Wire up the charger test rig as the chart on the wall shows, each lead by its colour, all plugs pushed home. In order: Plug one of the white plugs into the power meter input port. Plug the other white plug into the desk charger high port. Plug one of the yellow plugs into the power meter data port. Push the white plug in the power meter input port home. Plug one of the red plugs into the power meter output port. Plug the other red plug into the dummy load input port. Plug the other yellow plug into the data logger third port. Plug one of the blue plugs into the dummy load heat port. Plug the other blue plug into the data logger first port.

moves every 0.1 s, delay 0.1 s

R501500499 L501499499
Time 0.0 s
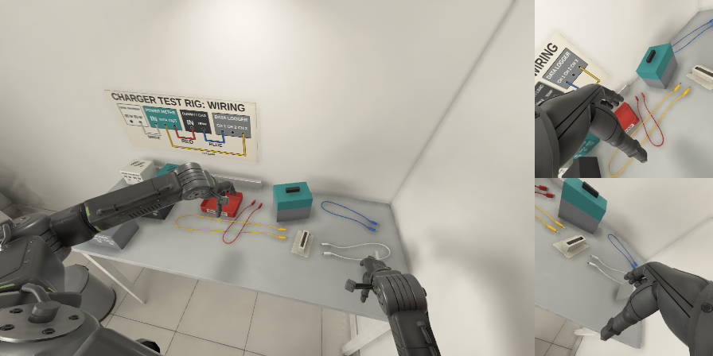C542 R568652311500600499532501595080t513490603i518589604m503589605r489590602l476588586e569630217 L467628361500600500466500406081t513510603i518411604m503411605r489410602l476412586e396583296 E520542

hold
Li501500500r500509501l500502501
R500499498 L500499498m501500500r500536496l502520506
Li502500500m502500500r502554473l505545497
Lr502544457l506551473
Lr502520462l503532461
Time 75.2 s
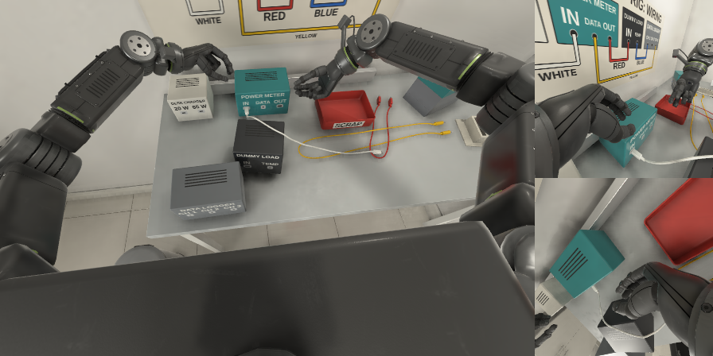C565 R522604369405524482520596522013t513526604i520552606m505552605r492534555l482533550e597558306 L472597373573566484463519409010t514471603i519449604m505449604r492466554l482467550e405576290 E493564

R524498496508485484500t500499500 L490498493483491487500l500500501
R523497497509485485500 L491498492483491487500i500498500
R523497496509485485500 L491498492483490488500m500499500
R523498496509485485500 L491498491483490488500e489500491
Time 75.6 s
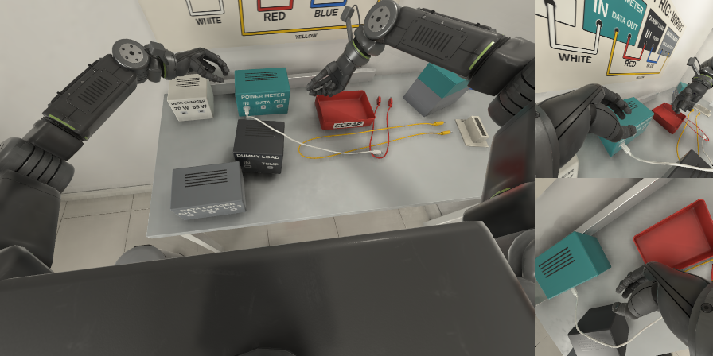C565 R531604368415543469532588536015t513526605i520553606m505553605r492534555l482533550e598553307 L469596371584551481475505403019t513476605i520445606m505445605r492466556l482467551e401577287 E493564

R524498496508485484500t500499500i500501500m500501500 L491497491483490488500m500499500e489499492
R525498496508485484500e501487500 L491497491483491488500e489498491
R525498496508485484500e501483499 L492497490483491488500e493499495
R525498495509485484500e502480498 L492498490482491488500e490500489
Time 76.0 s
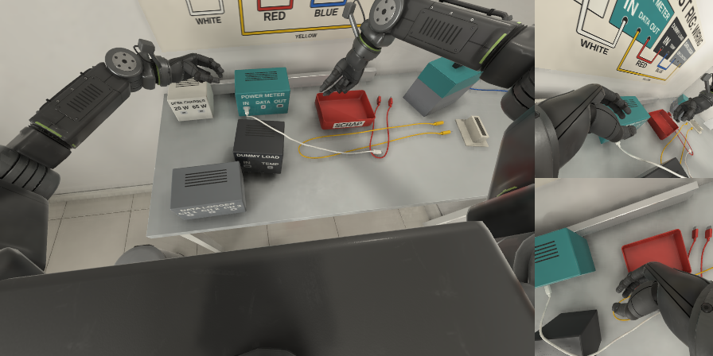C565 R541604367433562460540576552016t513525605i520554606m505554605r492534555l482533550e599548306 L466594368593532483487486402020t513477605i520445605m505444605r492466556l482467551e396577282 E493564

R524498494509485484500t500499500i500501500m500501500e503481497 L492498490483490487500e490501489
R524498495508485485500e503484496 L492499490483490487500
R524498495508485485500e503486496 L491498491483491488500t500501500i500499500m500499500
R524500495508485485500 L492498491483491488500
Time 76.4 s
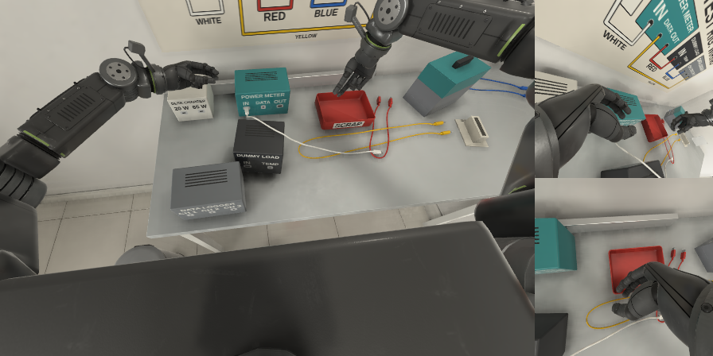C564 R549604365450575457542564564018t512524605i520555606m505555605r492534555l482533550e600543305 L464594366598517488494470405020t513477605i520445605m505444605r492466556l482467551e393577279 E493564

R524500495508486484500 L492498491483491488500
R523500494508486484500 L492498490483490488500
R523499494509485484500t500499500i500501500m500501500 L493498490483491488500t500501500
R523499493509485485500 L493498491483491488500
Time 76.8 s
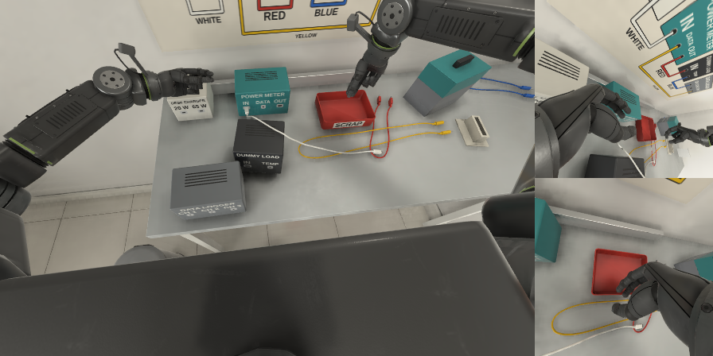C564 R558604364472587458540550577018t512524605i520555606m505555605r492534555l482533550e603540302 L461592363600502497499452412021t513478605i520444605m505443605r492466556l482467551e389576274 E493564

R523499493508485485500 L493498491482491487500i500499500
R524498493508485485500 L493497491482490487500
R524498493508485484500t500499500i500501500m500501500 L493497491483490488500m500499500
R524498494508485484500 L493497491483491488500
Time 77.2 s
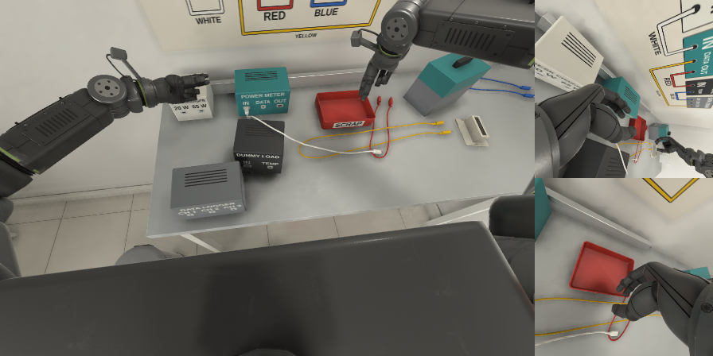C564 R567604363495593465533535588020t512523604i520556606m505556605r492534555l482533550e606539299 L459591361599487510499435424023t513478605i520443605m505443605r492466556l482467551e386574270 E493564

R524499493508486485500e510496488 L492498491483491488500
R524499494508485485500e511499487 L493498491483491488500
R525500493509485485500t500499500m500501500e512500485 L493497490483491488500t500501500
R525501493509485484500 L494497489483491488500
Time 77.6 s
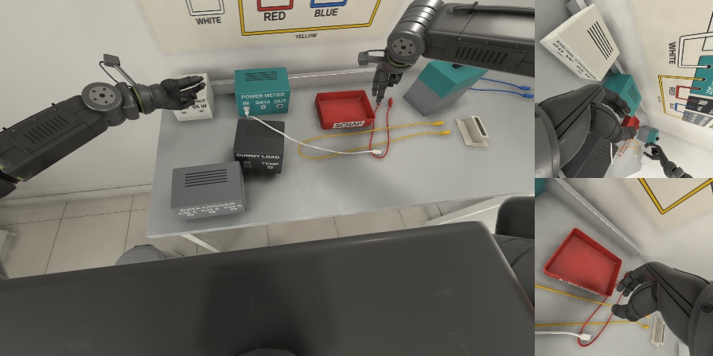C564 R576604361517595475522521595022t512522604i520557606m505557605r492534555l482533550e611538294 L456591359594477524497421439023t513478605i520443605m506442605r492466556l482467551e382571267 E493564

R525501493508486484500i500501500 L494497489484491488500
R524500493508486485500 L494497490485492489500
R522499494508486486500 L495498492488493492500i500499500
R520499494507487487500 L496498494491495494500
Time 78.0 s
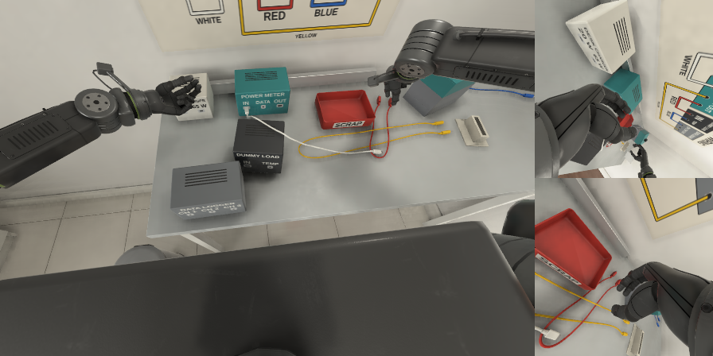C564 R585604360537592489508509599023t512522604i520557606m505558605r492534555l482533550e615539288 L454589356587470539491412454024t513479605i520443605m506442605r492466556l482467551e379568263 E493564

R516499495506490489500 L498498496
R512499496504493492500 L499499498497499498500
R507500497503496495500
hold
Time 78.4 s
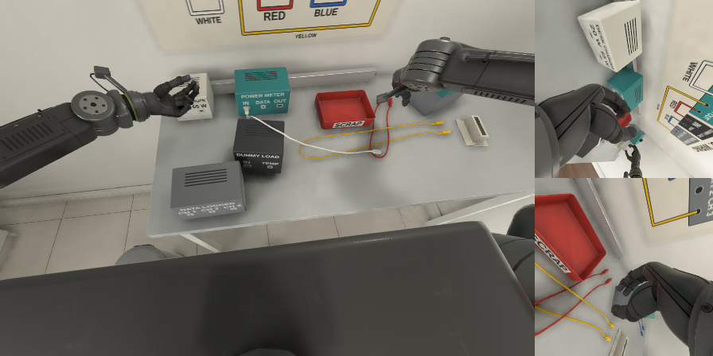C564 R591603359549587500497502600023t512522604i520557606m505558605r492534555l482533550e619542282 L453589355585470544489409459024t513479605i520442605m506442605r492466556l482467551e378565262 E493564

L500499499
R500499499
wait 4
R499499498
hold
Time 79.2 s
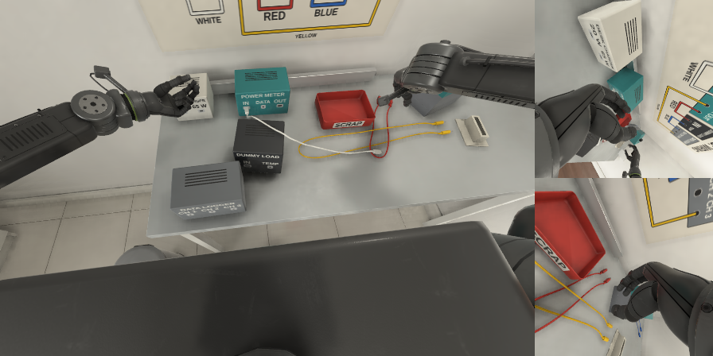C564 R591603359550587502496501600023t512522604i520557606m505558605r492534555l482533550e619542282 L453589355585470544488409459024t513479605i520442605m506442605r492466556l482467551e378565262 E493564

hold
hold
B500501500
B497509497
B492523491
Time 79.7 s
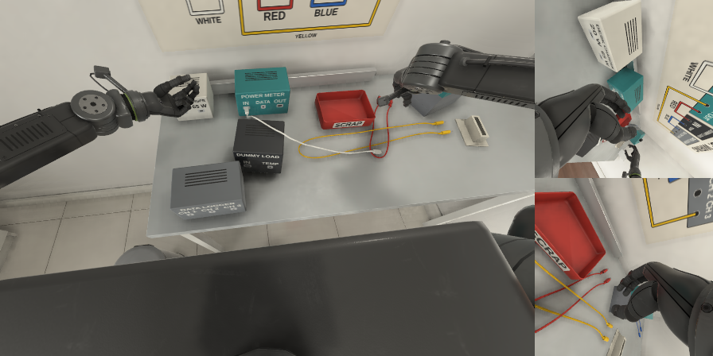C564 R591603359550587502496501600023t512522604i520557606m505558605r492534555l482533550e618542281 L453589355585470544489409459024t513479605i520442605m506442605r492466556l482467551e377565262 E493564

B487537485
B484547482
B483550482
B484547483
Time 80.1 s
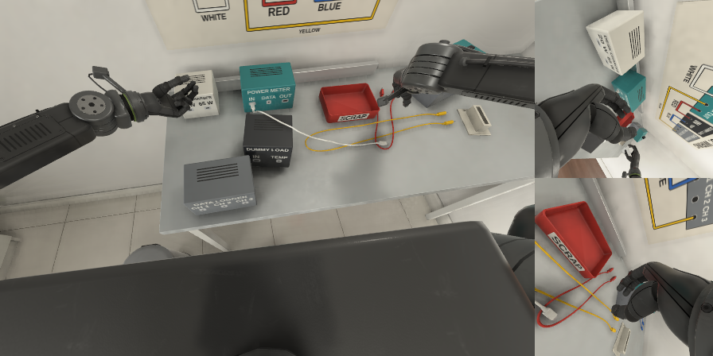C565 R590603358550587502496501600023t512522604i520557606m505558605r492534555l482533550e618542281 L452589355585470544488409459024t513479605i520442605m506442605r492466556l482467551e377565261 E493564

B487537486
B492522491
hold
hold
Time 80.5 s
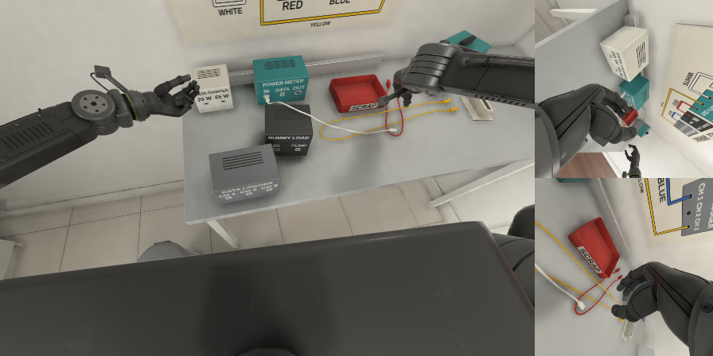C564 R592603359551586502496501600023t512522604i520557606m505558605r492534555l482533550e621542283 L454589356585469544488409459024t513479605i520442605m506442605r492466556l482467551e380565263 E493564

hold
hold
hold
hold
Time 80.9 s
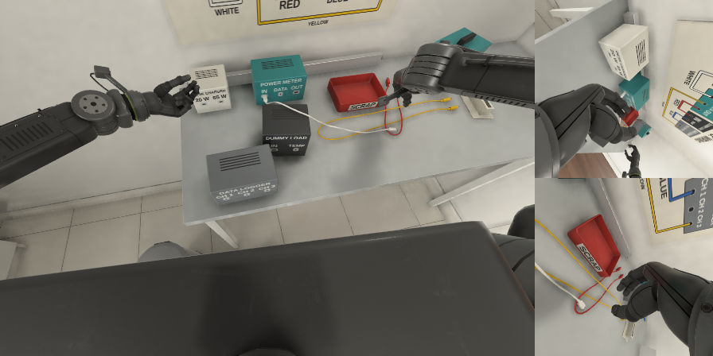C564 R591604359550587502496501600023t512522604i520557606m505558605r492534555l482533550e619542281 L453589355585470544489409460024t513479605i520442605m506442605r492466556l482467551e378565262 E493564

hold
hold
hold
Rt500497501i499504501m500498499
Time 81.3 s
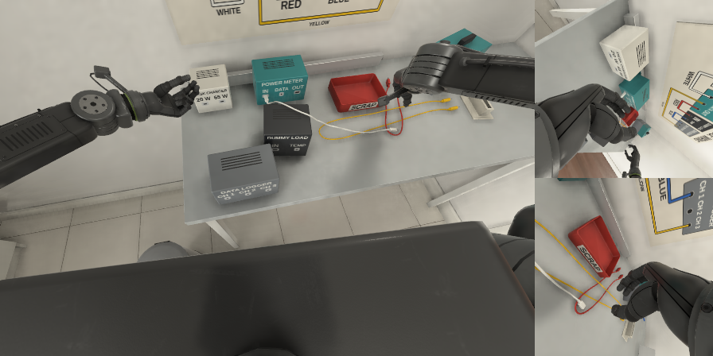C564 R591603359550587502496501600023t512522604i520557606m505558605r492534555l482533550e620542282 L453589355585470544488409459024t513479605i520442605m506442605r492466556l482467551e378565262 E493564

Rt500488502i498514502m499487490
Rt501477501i496524500m499480475
Rt501473498i495525497m500482466
Rt501479497i495517496m501492473
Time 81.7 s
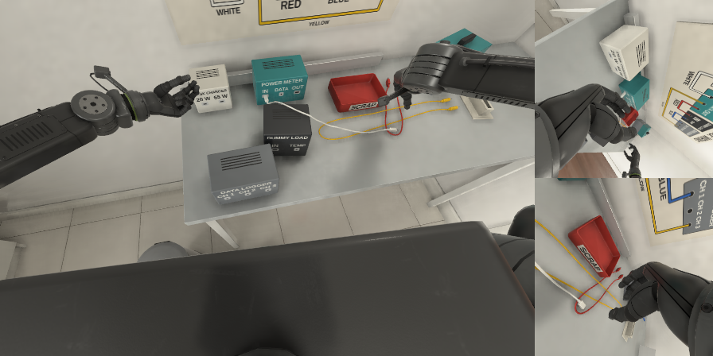C564 R591603359550587502496501600035t512510607i518572608m504544594r492534555l482533550e620542282 L453589355585470544488409459024t513479605i520442605m506442605r492466556l482467551e378565262 E493564

Rt500489497i496509497m501499482
hold
hold
hold
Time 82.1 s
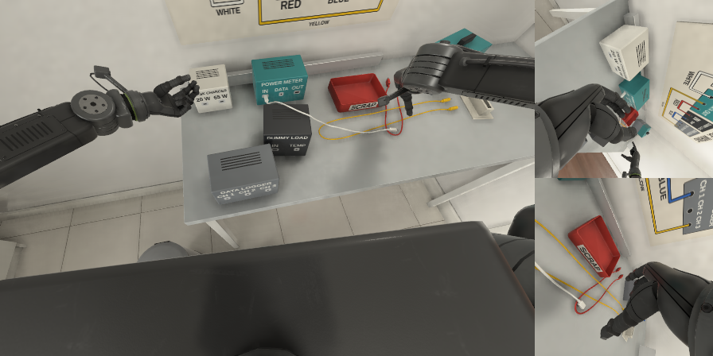C564 R591603359550587502496501600060t513490603i513589604m505537564r492534555l482533550e619542281 L453589355585470544488409459024t513479605i520442605m506442605r492466556l482467551e378565262 E493564

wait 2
R500504499t500504502i500495502
R499511499t500508502i500492502
R499524500t500513501i500487501
R498535502i500487500
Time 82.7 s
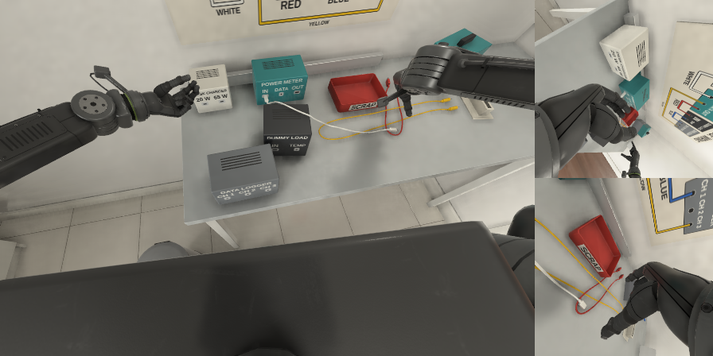C564 R591606359550587501496501600053t513494605i513583606m505537563r492534555l482533550e619543283 L453589355585470544488409459024t513479605i520442605m506442605r492466556l482467551e378565262 E493564

R498544502500499500500t500508499i500490500e493516515
R498548502t500507499i500489500e492519516
R499545501t500511500i500488500e491519513
R500540499t500511500i500489500e492520511
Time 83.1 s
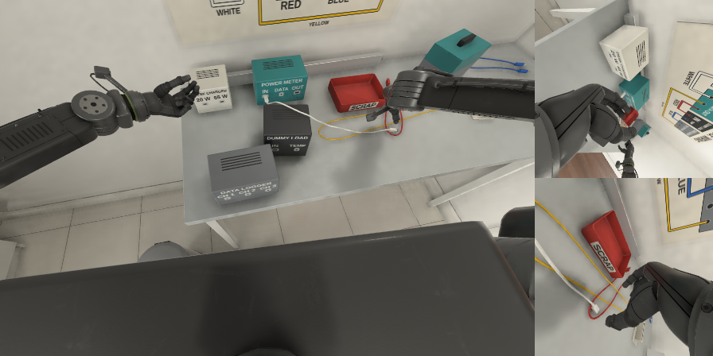C564 R590620360550586501495501600033t513507605i513568606m505537563r492534555l482533550e616548288 L453589355585470544488409459024t513479605i520442605m506442605r492466556l482467551e378565262 E493564

R500530498t500510500i500495500e495515507
R501520498t500502500i500499500e498513502
R500510499t500506499i501490498m500500499e499507501
Rt500501500i500497500
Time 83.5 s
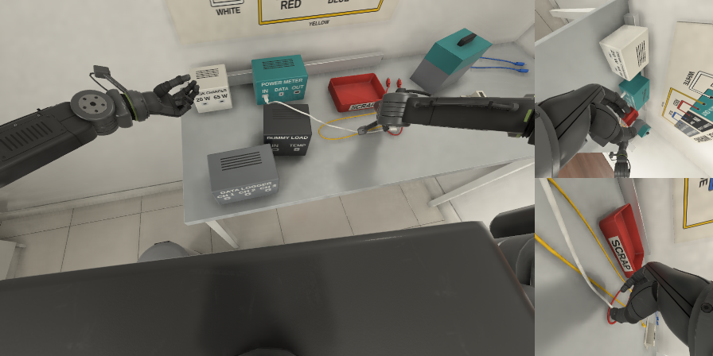C564 R590630360550586502495501600019t513516605i513561606m505536563r492534555l482533550e615552289 L453589355585470544488409459024t513479605i520442605m506442605r492466556l482467551e378565262 E493564

R500501499t500502500
Rt501513497i501490497m500500499r500500499l500500499
Rt500502500i500501500m500500501r500500501l500500501
Rm500500501
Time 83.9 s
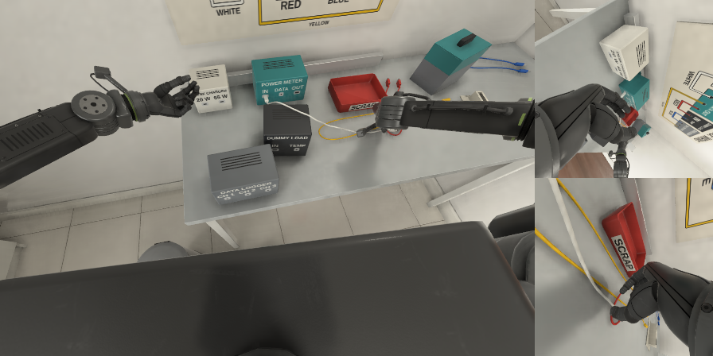C564 R591631360550587502495501600007t513524603i514551604m505536561r492534555l482533549e615553289 L453589355585470544488409459024t513479605i520442605m506442605r492466556l482467551e378565262 E493564

R502500499500498500500t499497501i499506501r500500501l500500501
R505501498500496500500
R509504498500492500500t500504500i500497500
R514509498500489500500t501508499i501494499m500500499r500500499l500500499
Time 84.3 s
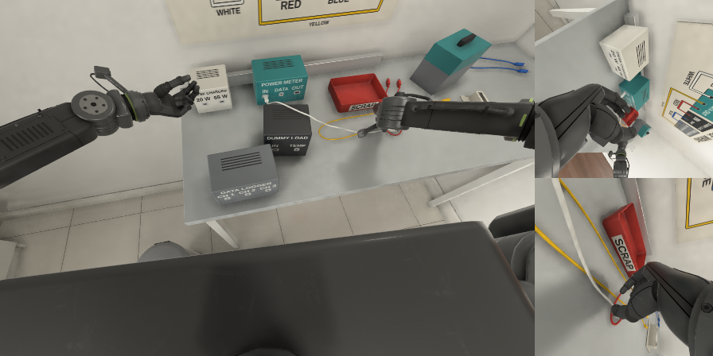C564 R591632360550587503493501600012t513522604i513557605m505536562r492534556l482533551e616553288 L453589355585470544488409459024t513479605i520442605m506442605r492466556l482467551e378565262 E493564

R514512499500488500500t500502500i500500501m500501500
R510513499t500502500i500499500m500501500
R504511499t501512496i501488496m500500499r500500499l500500499
R501509499t499499500i499499500m500499500r500500501l500500501
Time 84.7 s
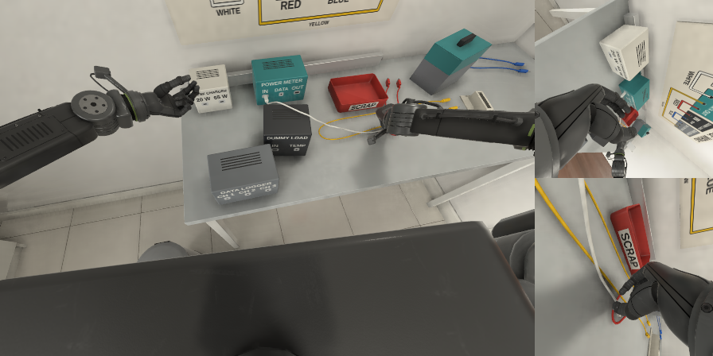C564 R595635360549587508481501598007t513526604i513554605m505537562r492534555l482533550e618554285 L453589355585470544488409459024t513479605i520442605m506442605r492466556l482467551e378565262 E493564

R500505499501499500500t500504499i500495499m500499500r499500500l501500500
R500502499t499493502i499506502m500500501r500500501l500500501
hold
hold
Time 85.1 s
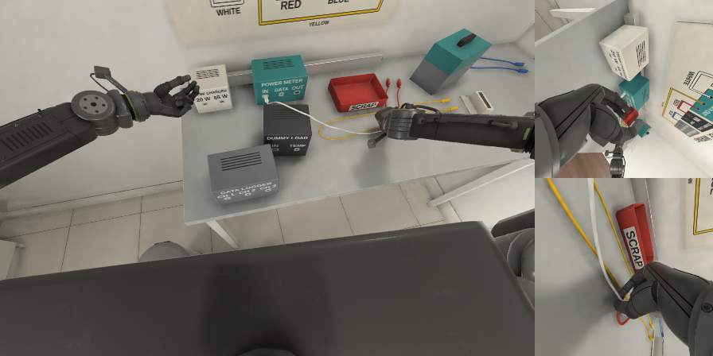C564 R596638360549587510480501598002t513529604i513550604m505536562r492534555l482533550e617555285 L453589355585470544488409459024t513479605i520442605m506442605r492466556l482467551e378565262 E493564

Ri499503501
Rt500498501
Rt500502500i500499500
Rt501505500i501495500
Rt501506500
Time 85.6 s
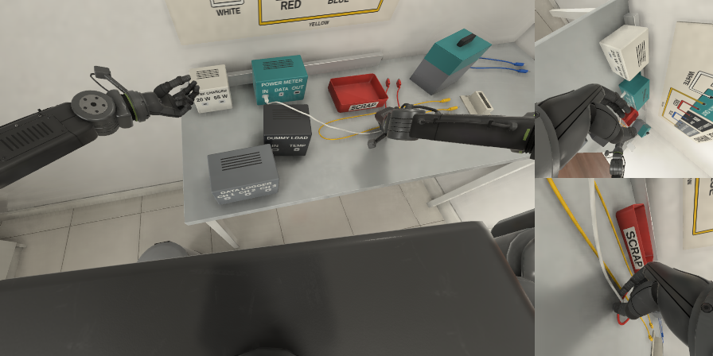C564 R596638360549586510480500598006t512526605i513552605m505537563r492534556l482533550e618555285 L453589356585470544488409459024t513479605i520442605m506442605r492466556l482467551e378565262 E493564

R500501499i501494500
Rt500504500i501494500
Rt500505500i501493499
Rt500505500i501492499
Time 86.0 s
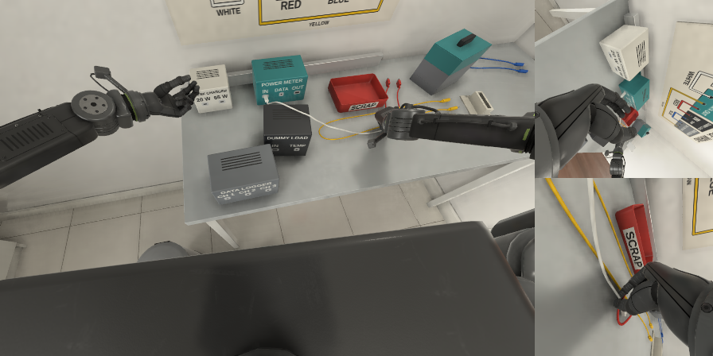C564 R596638360549586510480500598000t513533605i513548606m505537563r492534556l482533550e618555285 L453589356585470544488409459024t513479605i520442605m506442605r492466556l482467551e378565262 E493564

R501501499t499505500i501492498
Rt500506500i502492498
Rt500506499i501493498
Rt501512495i502486495m500500498r500500498l501500498
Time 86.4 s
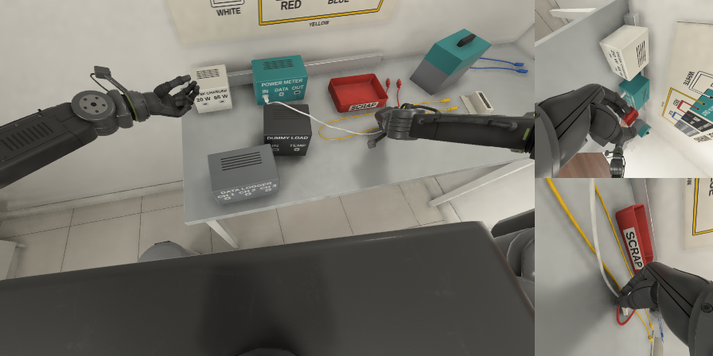C564 R596637360549586510480500598000t513535606i514546606m505537563r492534556l482533550e618555285 L453589356585470544488409459024t513479605i520442605m506442605r492466556l482467551e379565262 E493564

Rt502520492i504478490m500500497
Rt503522491i505476489r500500497
Rt502522491m500500497l501500498
Rr500500498
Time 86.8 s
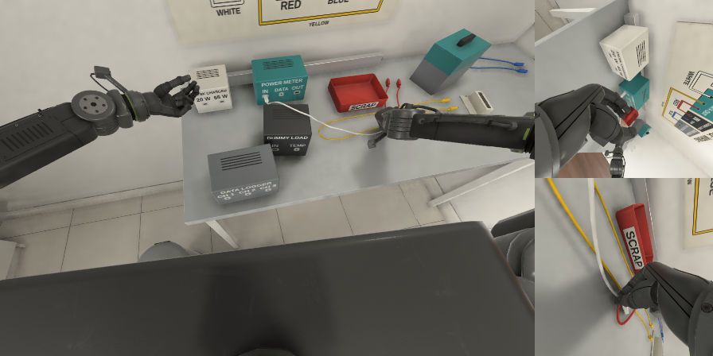C564 R596638360549586510480500598000t513536605i514544606m505537560r492534553l483533548e618555285 L453589356585470544488409459024t513479605i520442605m506442605r492466556l482467551e378565262 E493564

R500500499m500500497r500500498l500500498
R500498499r500500498l500500498
R499496499m500500497r500500498l500500498
R497489498r500500498l500500498
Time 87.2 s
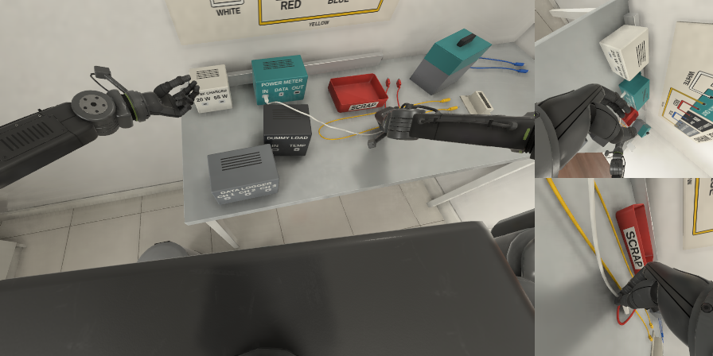C564 R596637360549587510480501598000t513536605i514543606m505537557r492534551l483533546e617555285 L453589356585470544488409459024t513479605i520442605m506442605r492466556l482467551e378565262 E493564

R495482498t501517494i503483493m500500498r500500498
R493477498t501511496i502488495m500500498r499501498l500501499
R493476498m500501498l500501499
R494480498
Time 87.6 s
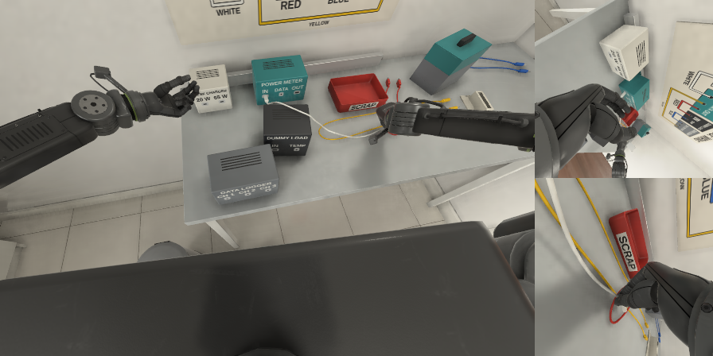C564 R594632360549587510480500598000t513535606i514543605m505537554r492534548l482533544e618554284 L453589355585470544488409459024t513479605i520442605m506442605r492466556l482467551e378565262 E493564

R496484499r500501499l500501499
hold
R499495499r500501499
Rr500501500
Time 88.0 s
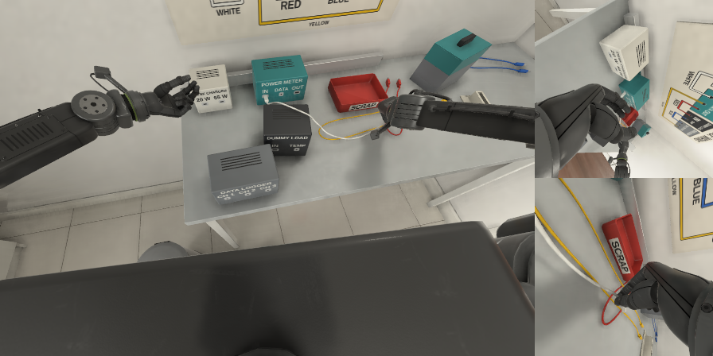C564 R593627360549587510480500598000t513536605i514543606m505538553r492535548l482534543e619552282 L453589355585470544488409459024t513479605i520442605m506442605r492466556l482467551e378565262 E493564

hold
Rm500500501
hold
R498498499 L499500499
R495495498500498500500 L499502499498501501500
R489488496500496500500 L499505500496502501500
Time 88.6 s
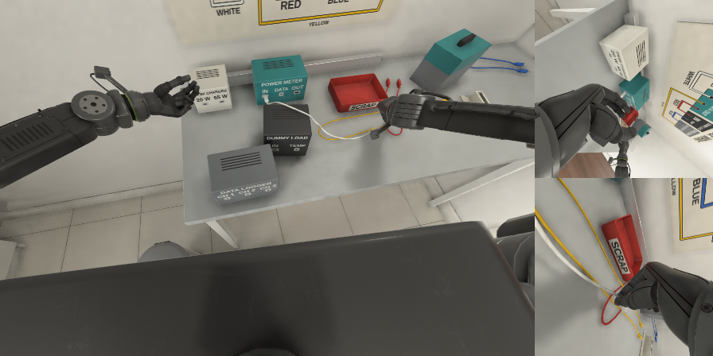C564 R592627360549587510480500598000t513536605i514543606m505538554r492536548l482535543e619552282 L453589355585470544488409460024t513479605i520442605m506442605r492466556l482467551e378565262 E493564

R480480493500492500500 L498509500492503502500
R472471492501489500500 L497514500489505503500
R464462491501486499500 L495517500485506504500
R460456490501484499500t501513496i503486495 L495520500483507505500
